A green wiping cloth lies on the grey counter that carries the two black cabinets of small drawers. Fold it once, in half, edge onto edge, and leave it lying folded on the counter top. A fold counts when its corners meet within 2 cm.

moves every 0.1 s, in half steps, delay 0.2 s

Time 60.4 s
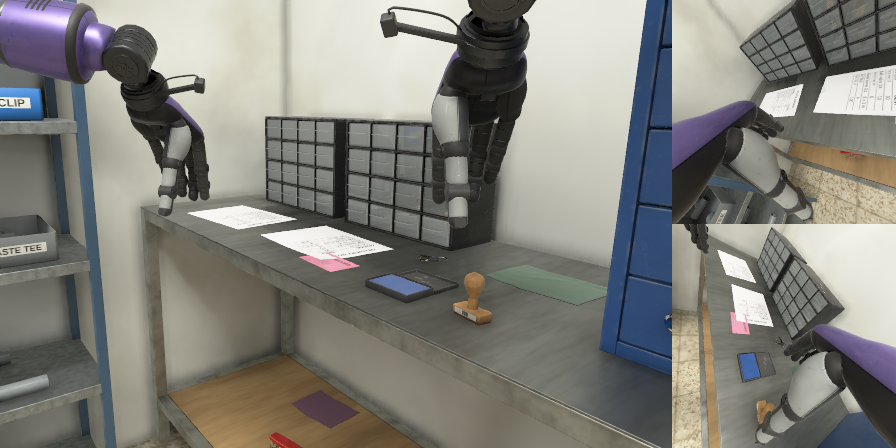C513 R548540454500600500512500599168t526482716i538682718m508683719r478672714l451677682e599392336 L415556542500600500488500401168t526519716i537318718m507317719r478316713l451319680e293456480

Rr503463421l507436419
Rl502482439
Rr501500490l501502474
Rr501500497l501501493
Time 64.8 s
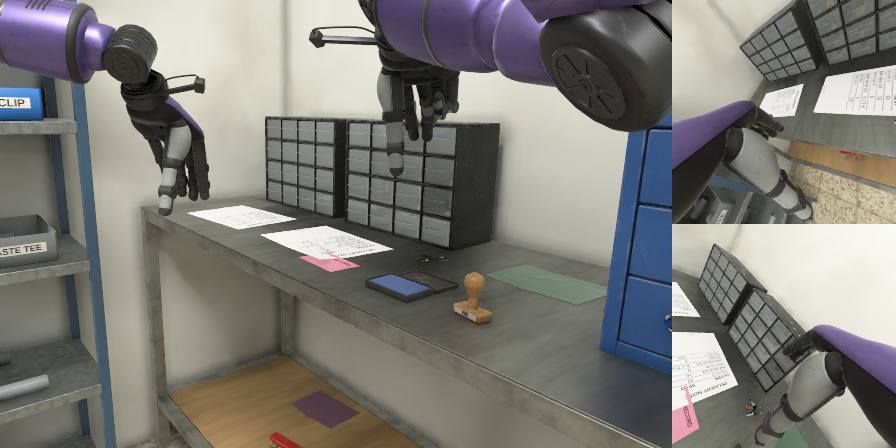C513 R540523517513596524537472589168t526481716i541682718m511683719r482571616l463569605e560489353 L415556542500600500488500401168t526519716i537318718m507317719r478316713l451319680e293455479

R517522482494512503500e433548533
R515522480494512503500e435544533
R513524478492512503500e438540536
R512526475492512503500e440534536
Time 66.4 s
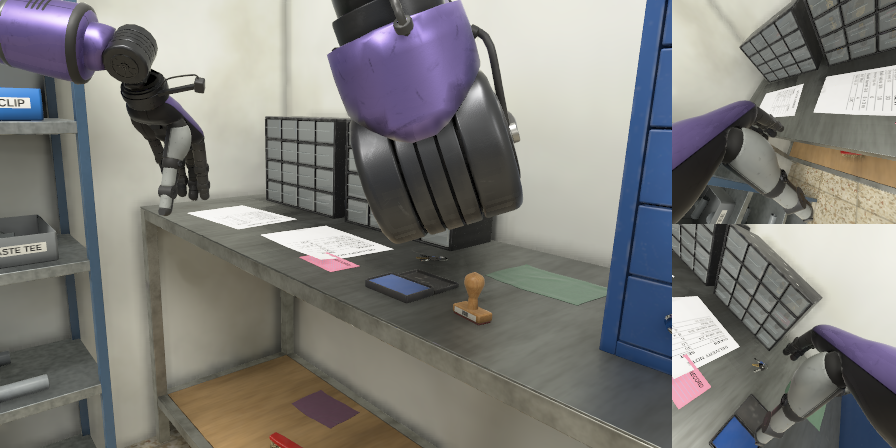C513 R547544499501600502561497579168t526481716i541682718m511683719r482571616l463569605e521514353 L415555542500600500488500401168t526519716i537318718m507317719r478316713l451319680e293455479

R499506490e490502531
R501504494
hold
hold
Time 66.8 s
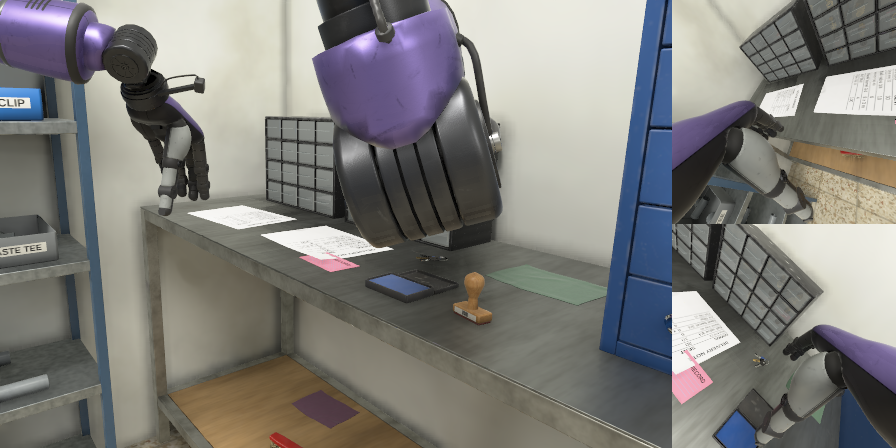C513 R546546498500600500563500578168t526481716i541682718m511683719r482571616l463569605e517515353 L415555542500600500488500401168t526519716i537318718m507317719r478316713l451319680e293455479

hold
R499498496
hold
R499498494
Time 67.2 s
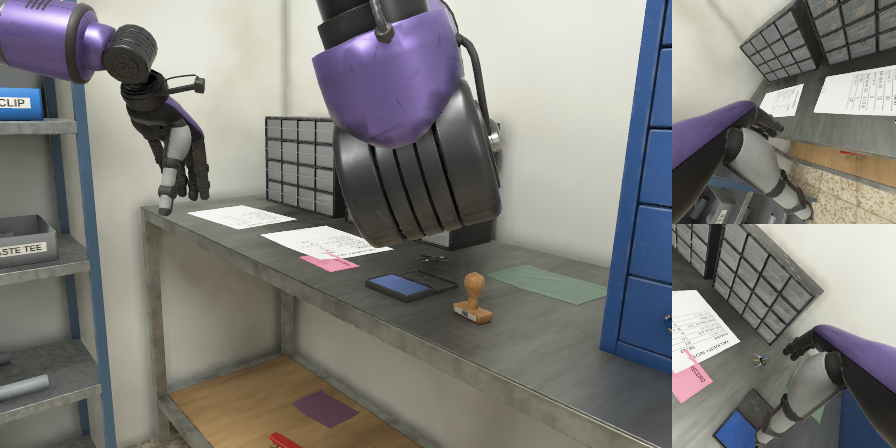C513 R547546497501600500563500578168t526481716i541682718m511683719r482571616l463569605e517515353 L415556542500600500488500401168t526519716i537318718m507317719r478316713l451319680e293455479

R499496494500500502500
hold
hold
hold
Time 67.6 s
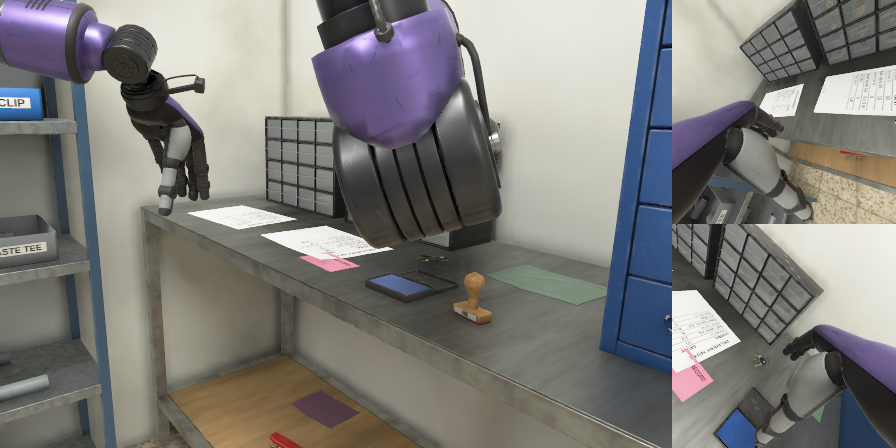C513 R546546497500600500563500578168t526481716i541682718m511683719r482571616l463569605e517515353 L415556542500600500488500401168t526519716i537318718m507317719r478316713l451319680e293455479

R500500498500508500500t500507502i500489501m500492500
R505498497500516500500t500511502i500485501m500488500
R512498500500526502500t500511501i501487500m500488500
R518498503500534502500t500511500i501489500m500488500
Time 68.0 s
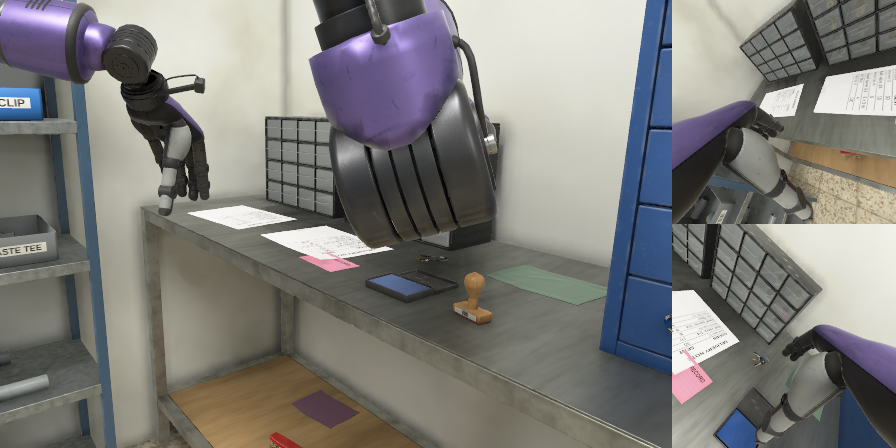C513 R547546497499600500567500574158t527488718i541671720m511675719r482571616l463569605e515516354 L415556542500600500488500401168t526519716i537318718m507317719r478316713l451319680e293455479

R524500503500536502500t500509499i500488500m500488500
R526500504500536502500t500510500i500488500m500488500
R532498504498536500500t500511500i500488500m500488500
R532498502498538500500t500512500i500488500m500488500
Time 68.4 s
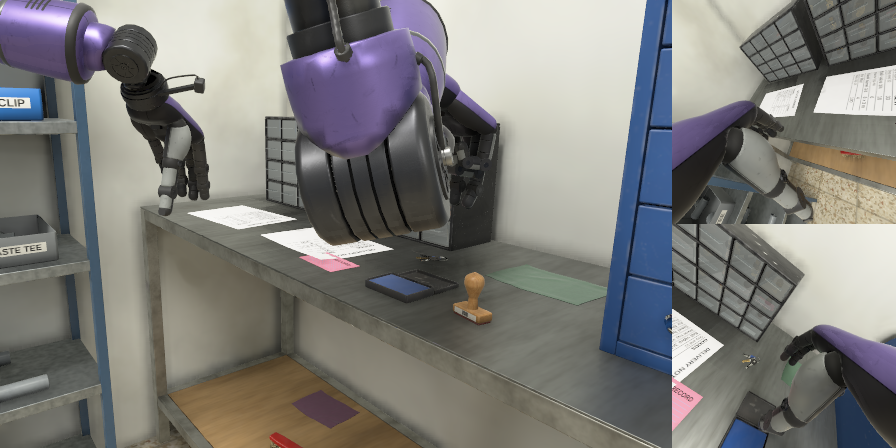C513 R552546498496600501584502554129t527502718i541655719m511659719r482571616l463569605e508518363 L415556542500600500488500401168t526519716i537318718m507317719r478316713l451319680e293455479

R536498503498538500500t500511500i500488500m500488500e489488579
R536500505498536502500t500510500i500488500m500488500e512482572
R540500506498536500500t499510500i500488500m500488500e531476569
R544498506498536500500t500510500i500488500m500488500e520476572
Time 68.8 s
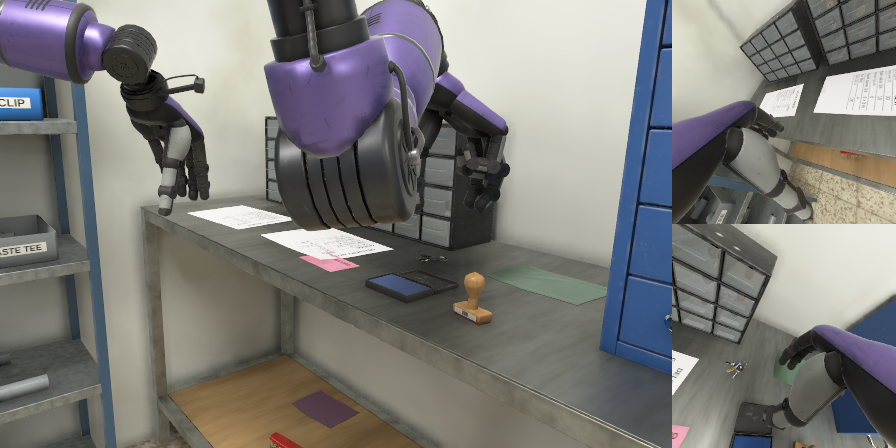C513 R559546499495600502596505529099t527516718i542639719m511643719r482571616l463569605e505517373 L415556542500600500488500401168t526519716i537318718m507317719r478316713l451319680e293455479

R544500506500536502500t500510500i500488500m500488500e503478577
R544502506500536502500t500510500i500488500m500488500
R546504504500536502500t500510500i500495500m500488500
R548504505500536500500t500511500i500495500m500495500
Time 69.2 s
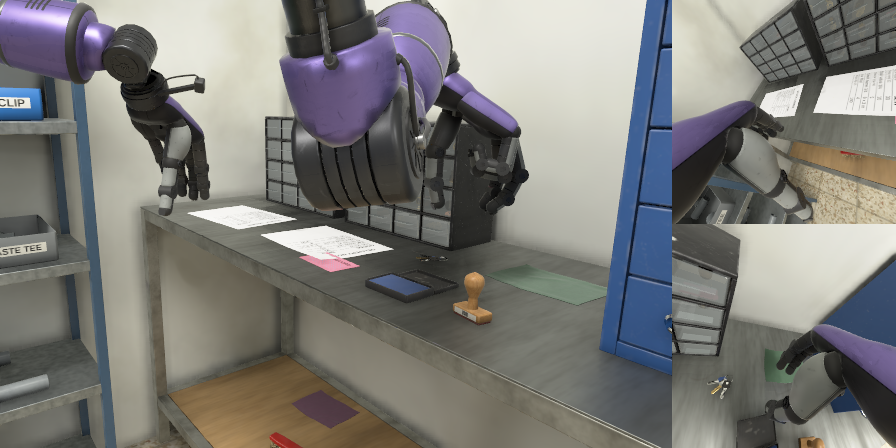C513 R567547500493600503600506505073t527528718i542625720m511629719r482571616l463569605e507514381 L415555542500600500488500401168t526519716i537318718m507317719r478316713l451319680e293455479

R548506505498536500500t500511500m500495500
R548508507498536500500t500500499i500499500m500499500
R548512507500536500500t500505499i500496499m500494499r500500498l500500498
R548516507500536500500t500503500i500499500m500499500r500500499l500499500
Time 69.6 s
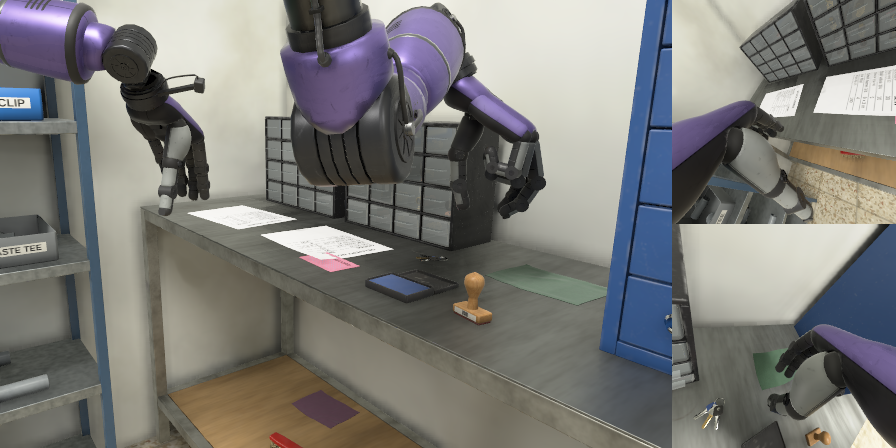C513 R579549502492600505596509474052t527541718i542618720m511619719r482571616l463569605e506509397 L415555542500600500488500401168t526519716i537318718m507317719r478316713l451319680e293455479

R548522505500536500500
R546524504500534498500t500499500m500501500r500500501l501500501
R542532504500536498500t500505499i499498499m500497499r500500498l501501498
R538536505500536498500t500503500i500501500m501500500r500500501l501500500
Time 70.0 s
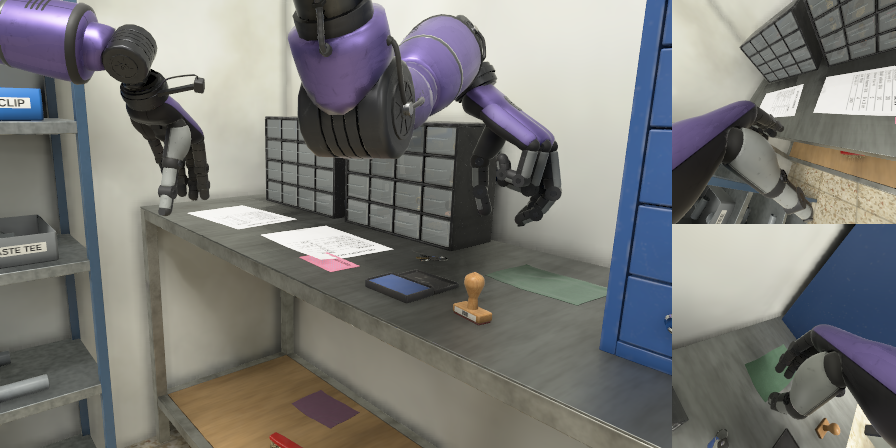C513 R588553504491599506587511451048t527543718i542617719m511618719r482570615l462568604e507504406 L415555542500600500488500401168t526519716i537318718m507317719r478316713l451319680e293455479

R530544502500536500500t500503500i500499500m500499500r500500499l500500499
R524548501500534500500t500505500i500498500m500498500r500501496l500501496
R516546500500530498500t499499500i500501500m500501500r500500501l500500501
R508538499502524498500
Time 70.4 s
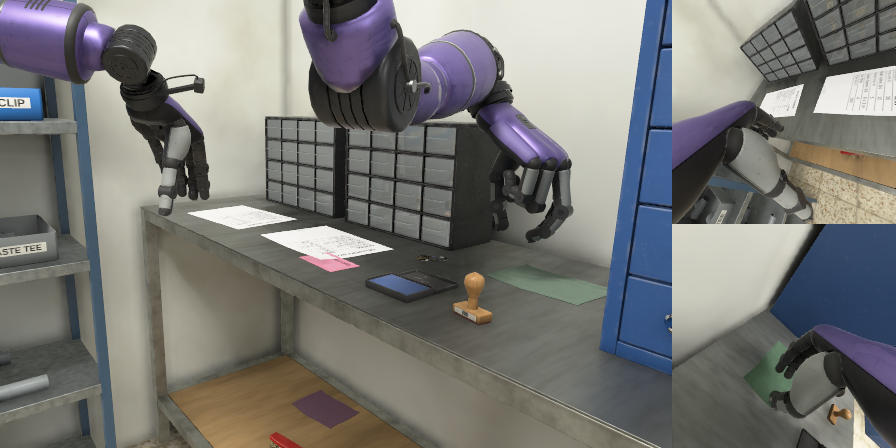C513 R596562505491599508570512429044t527547717i541617719m511617719r483570614l463568603e510495418 L415555542500600500488500401168t526519716i537318718m507317719r478316713l451319680e293456479

R501528496502514498500l501500502
R499520496502506498500l501500500
R499508496
hold
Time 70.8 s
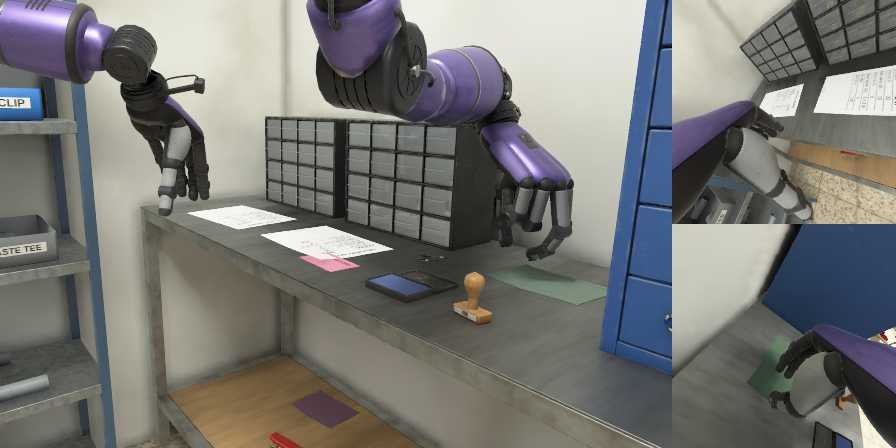C513 R597570506492599509558512419046t526546717i541618719m511618719r483570616l463569604e512490424 L415556542500600500488500401168t526519716i537318718m507317719r478316713l451319680e293456479

hold
R498498498
hold
hold
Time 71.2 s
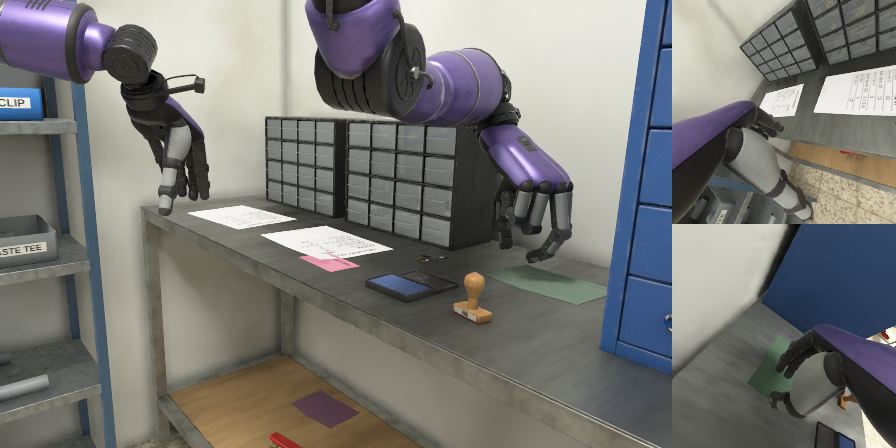C513 R597571506493599510558512419046t526546717i541618719m511618719r483570616l463568604e512490424 L415555542500600500488500401168t526519716i537318718m507317719r478316713l451319680e293455479

R500498498
hold
R500496498
hold
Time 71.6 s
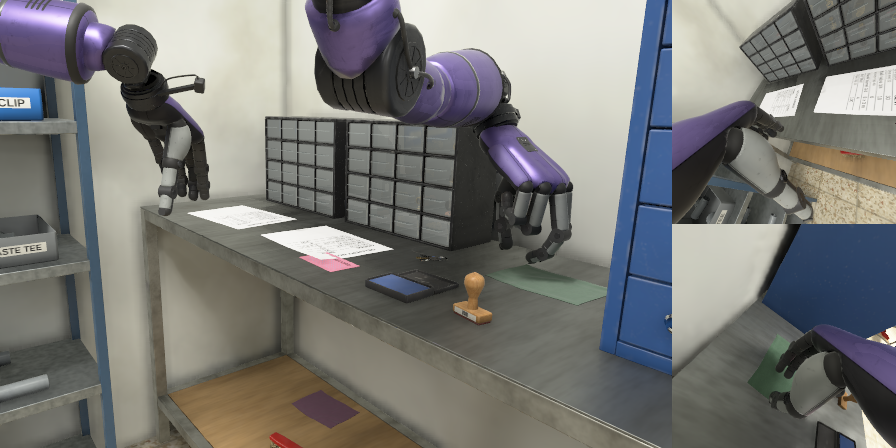C513 R597571506493599510558512419046t526546717i541618719m511618719r483570616l463568604e512490424 L415555542500600500488500401168t526519716i537318718m507317719r478316713l451319680e293455479

hold
hold
R498500498
R499504496
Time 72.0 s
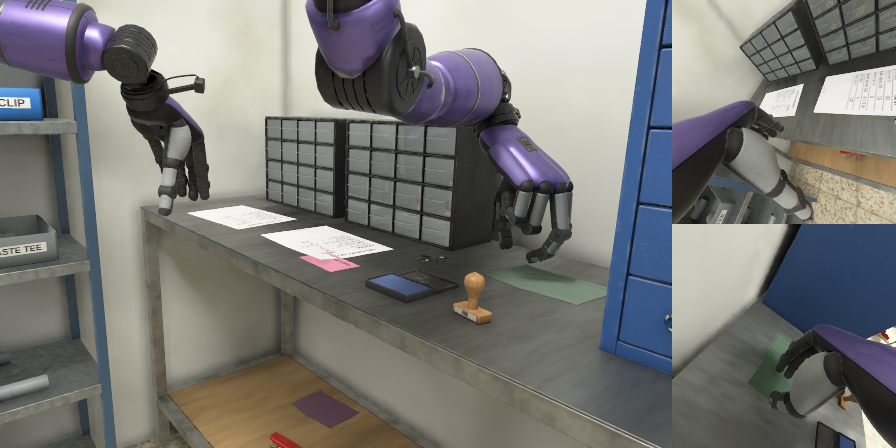C513 R598571506493599510558512419046t526546717i541618719m511618719r483570616l463568604e512490424 L415556542500600500488500401168t526519716i537318718m507317719r478316713l451319680e293455479

R497506495
R497508495
R497506495
R497506495
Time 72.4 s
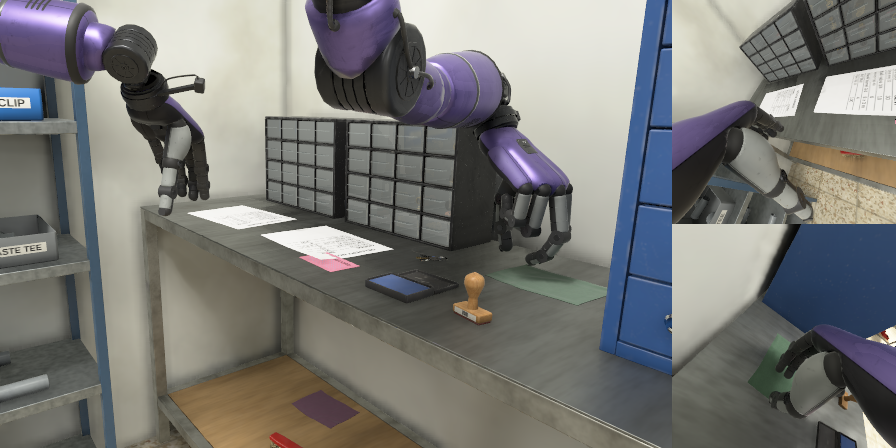C513 R597573506493599510558512419046t526546717i541618719m511618719r483570616l463568604e512490424 L415556542500600500488500401168t526519716i537318718m507317719r478316713l451319680e293455479

R499506496
R497508495
R497508495500498498500
R497508495
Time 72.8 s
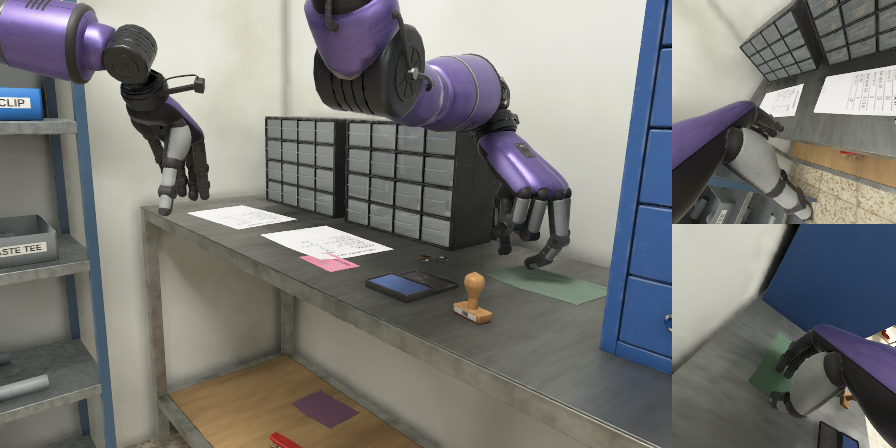C513 R597575505493599510558512419046t526546717i541618719m511618719r483570616l463568604e512490423 L415555542500600500488500401168t526519716i537318718m507317719r478316713l451319680e293455479

R497508495500500500500
R499508496
R499508496
R499508496
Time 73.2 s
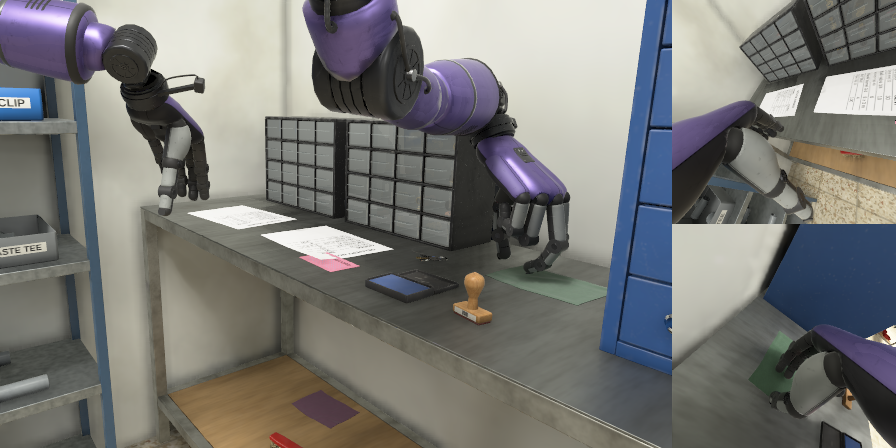C513 R596577505493599510558512420046t526546717i541618719m511618719r483570616l463568604e511491423 L415555542500600500488500401168t526519716i537318718m507317719r478316713l451319680e293455479

R499508496
R500508498
R500508498
R498510498
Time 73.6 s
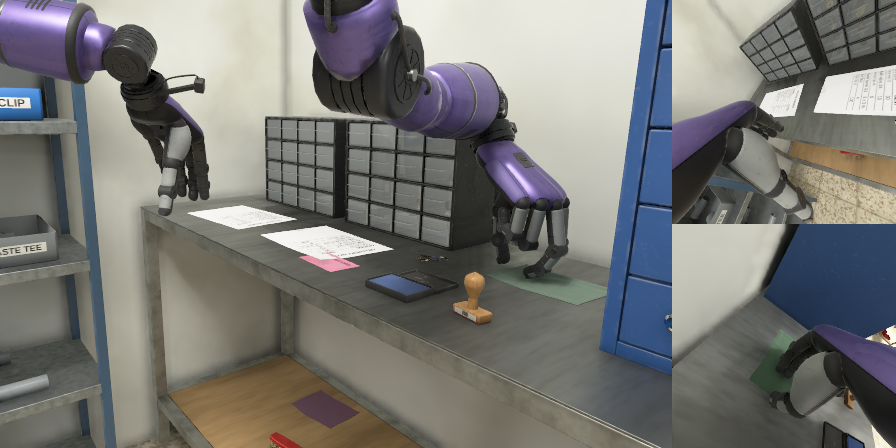C513 R596579505493599509558512420046t526546717i541618719m511618719r483570616l463568604e511491423 L415555542500600500488500401168t526519716i537318718m507317719r478316713l451319680e293455479

R499498496 L498498498
hold
hold
R499498496
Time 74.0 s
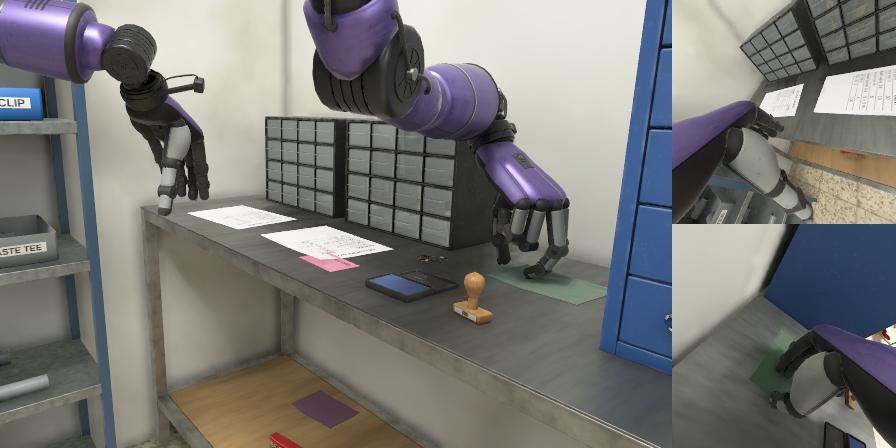C513 R597579505493599509558511420046t526546717i541618719m511618719r483570616l463568604e511491423 L415555542500600500488500401168t526519716i537318718m507317719r478316713l451319680e293455479

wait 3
R498500498
hold
R498502498i501501501
hold
R499502494
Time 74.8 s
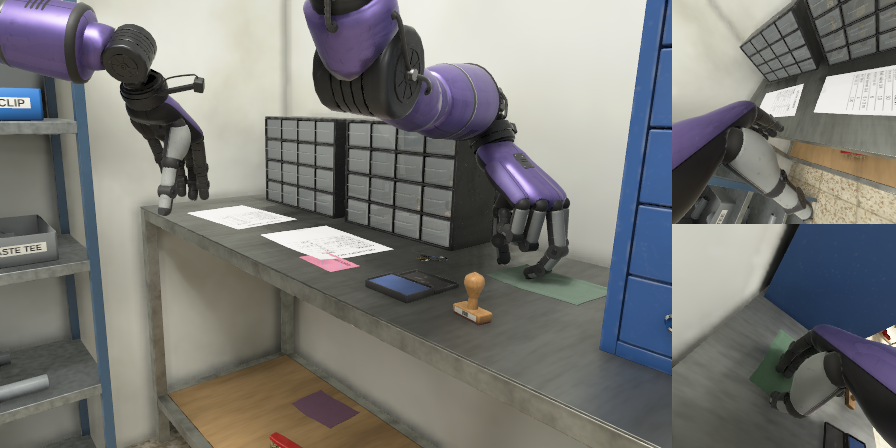C513 R597579505493599509558512420046t526546717i542617719m511618719r483570616l463568604e511491423 L415555542500600500488500401168t526519716i537318718m507317719r478316713l451319680e292455479

R499504490
R502504486498500500500i500502500
R503504482496500497500i500503500
R503504480495500495500i500504501
R503504480493500495500i500504501
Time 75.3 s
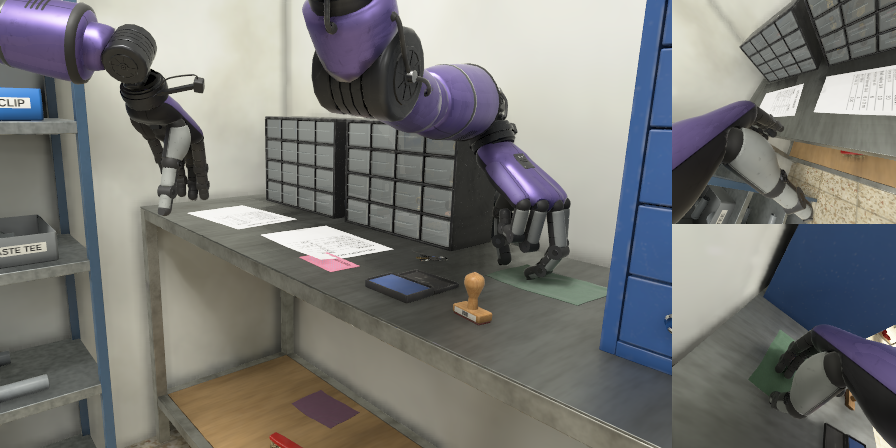C513 R597579504494599508558510420045t526546717i542616719m511618719r483570616l463568604e511492422 L415555542500600500488500401168t526519716i537318718m507317719r478316713l451319680e292455479

R503504480493500495500
R503504480492500497500i500504501
R503504480492500497500
R503504480492500497500
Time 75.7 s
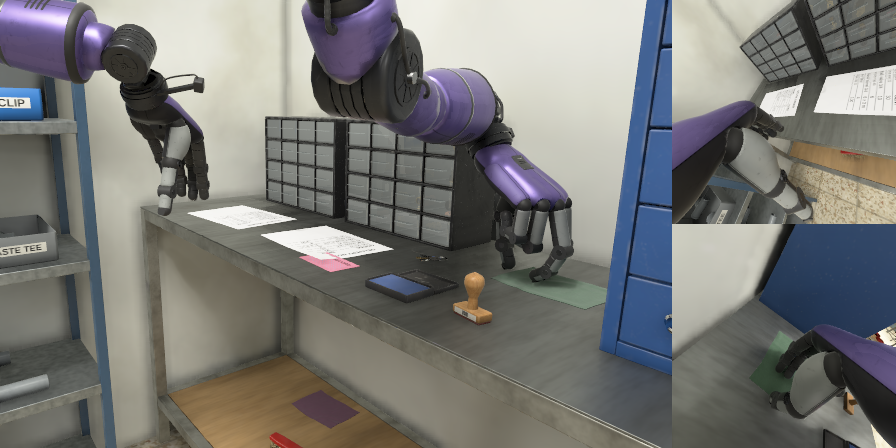C513 R598580500499600503559503419046t526546717i542618719m511618719r483570616l463568604e511493421 L415555542500600500488500401168t526519716i537318718m507317719r478316713l451319680e292455479

R503504482494500497500
R502502484496500497500i500502500
R502504488496502497500
Rt500502500i500498499
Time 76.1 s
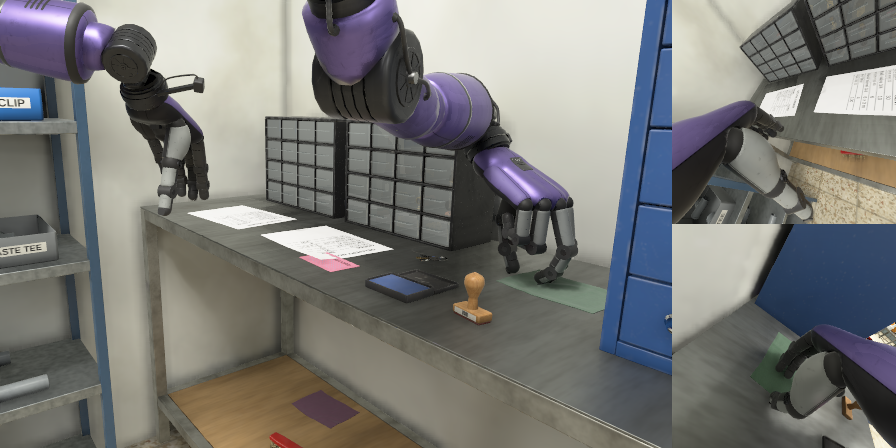C513 R599580496501600499559498419048t526544717i542621720m511618719r483570616l463568604e511493420 L415555542500600500488500401168t526519716i537318718m507317719r478316713l451319680e292455479

R499504496498500500500
Ri500498500
Rt500503500
R501506494
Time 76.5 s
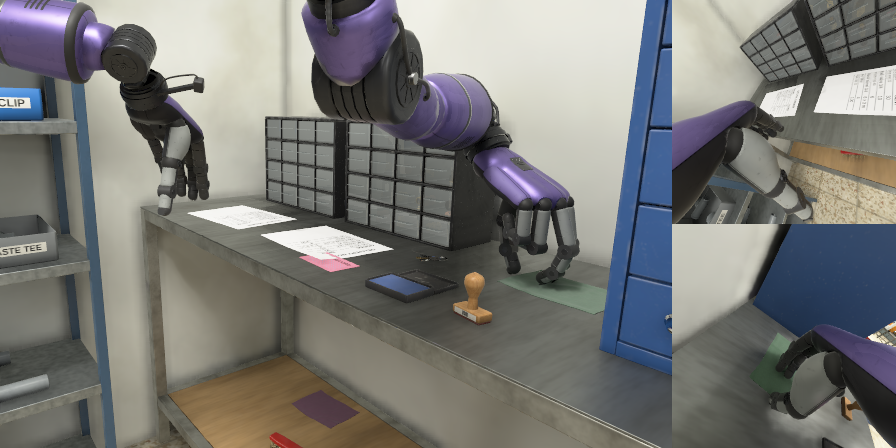C513 R599580496502600498559497419047t526545717i542619719m511618719r483570616l463568604e511493420 L415555542500600500488500401168t526519716i537318718m507317719r478316713l451319680e292455479

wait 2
R499508494
Rt501503501
Ri500498500m500499501
Rt500503499m500499500r500500499
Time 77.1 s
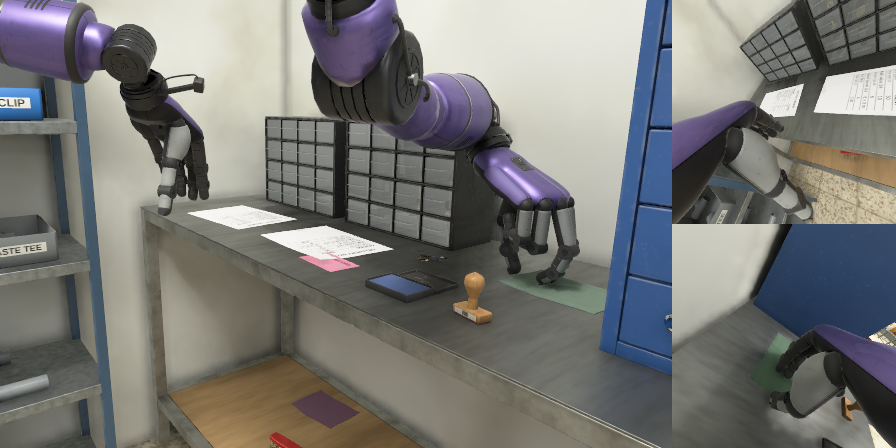C513 R599580496502600499559498419046t526545718i541618720m511618719r483570616l463568604e511493420 L415555542500600500488500401168t526519716i537318718m507317719r478316713l451319680e292455479

Rt500503499i500498500r500501500
Ri500498500m500498500r500501500
Ri500498500r500500501
Rm500499500r500499500
Rt501509498i500496499m500497499r500500497l500501497
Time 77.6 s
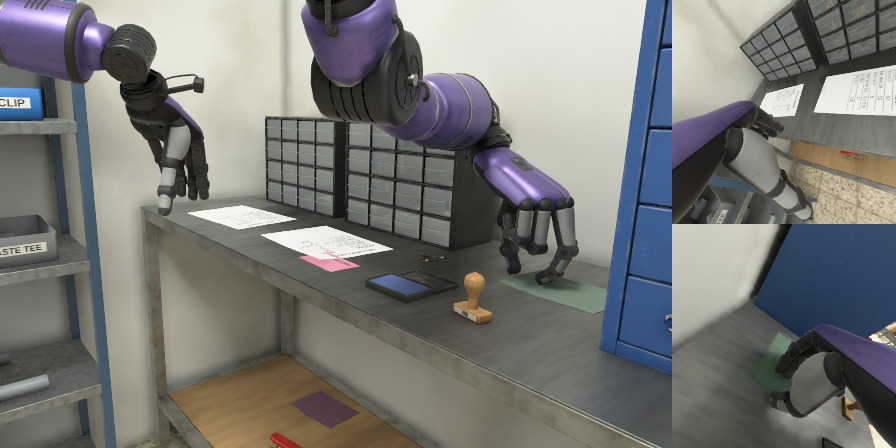C513 R599580496502600499559498419042t526546718i541614720m511615719r483570616l463568604e511493420 L415555542500600500488500401168t526519716i537318718m507317719r478316713l451319680e292455479

Rt501514497i499494498m500495498r500500495l501501495
R501508494r500500495
Rr500500495l501501496
Rt500502500i500499500r500501495l501501496
R499506496t500502500r500501495l501501496
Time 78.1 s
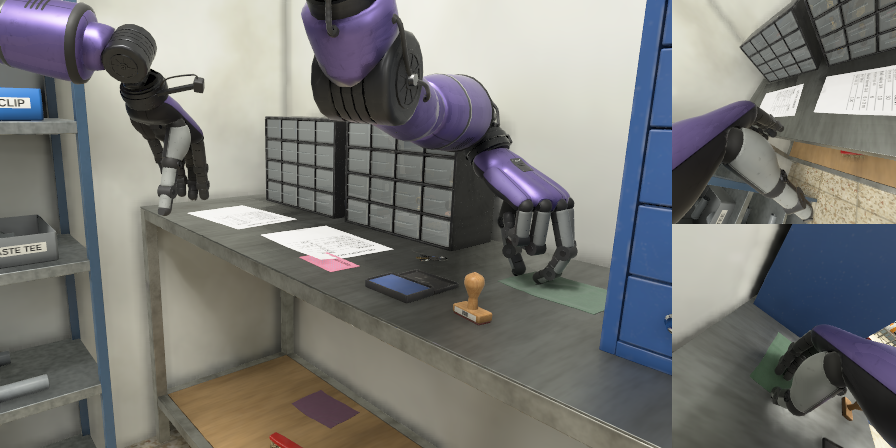C513 R599580496502600498559498419026t527557715i541609718m511611718r483570611l463569600e511493420 L415555542500600500488500401168t526519716i537318718m507317719r478316713l451319680e292455479

Rt500504500i500498500m499498500r500501495l500501496
Rt500503500r499501495l500501496
R501508494t500502500r499501495l500501496
Rt500500501i500499501r499501496l500501496
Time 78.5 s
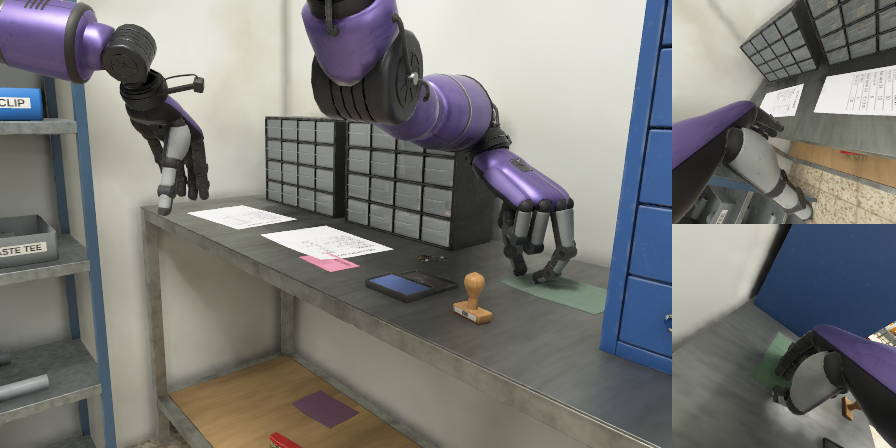C513 R599580496502600498559497419022t527560715i540607718m511609717r483571604l463571594e511493421 L415555542500600500488500401168t526519716i537318718m507317719r478316713l451319680e292455479

Rr500502497l500501497
Rt500503500i500498500m500498500r500503498
R499506494t500505499i500497499m500496500
Rt500506499i500496499r499502499
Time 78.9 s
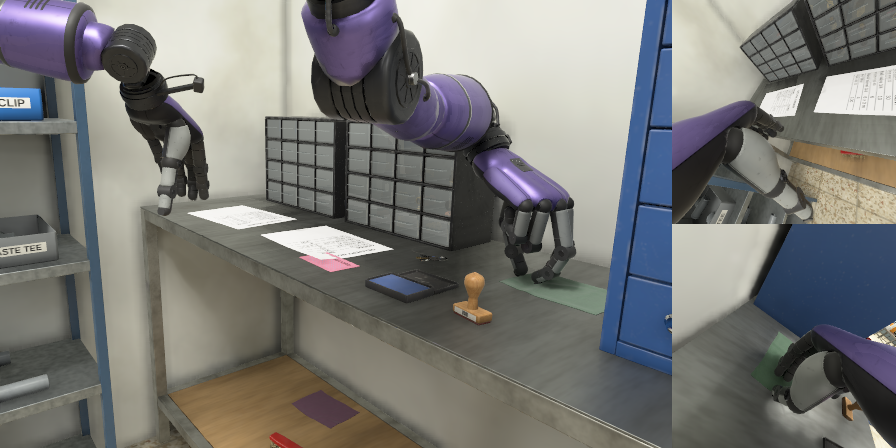C513 R599580496502600498559498419021t527560716i540606719m510609717r483573599l462573589e511493420 L415555542500600500488500401168t526519716i537318718m507317719r478316713l451319680e292455479

Rm500497500
Rt500506498i500497499m500497499
R501506494t500505499i500497500
R501506496t500506499i500497500m500497500
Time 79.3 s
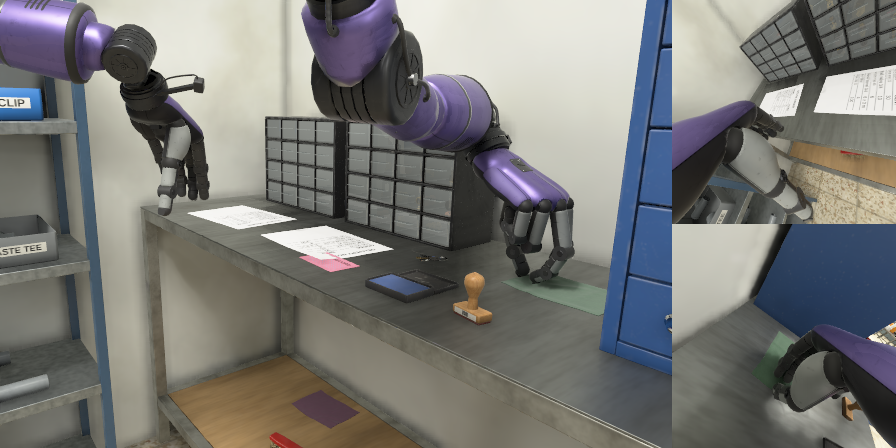C513 R599580496502600498559497419012t527565715i540602718m510605717r482575598l462573589e511493420 L415555542500600500488500401168t526519716i537318718m507317719r478316713l451319680e292455479

R501506496t501505499i500497500m500497500
Rt501507498i500496499m500496499
Rm500496499
hold
